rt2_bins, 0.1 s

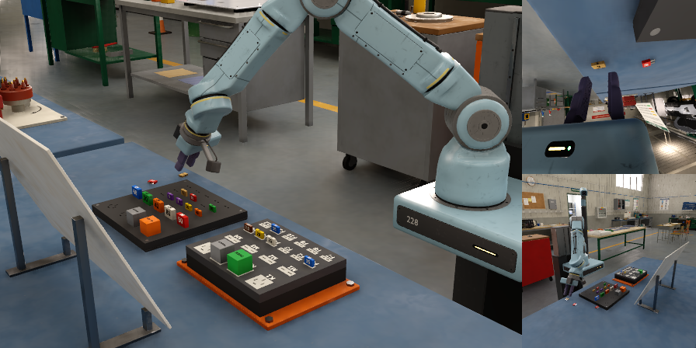R 498 -468 34, 13 -51 -85, 97 25 0, 26. Base. Camera 1204 792 537, -56 -75 -35, -80 60 -2

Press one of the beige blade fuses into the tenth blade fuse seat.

0 128 128 128 128 128 128 163 128 128 128
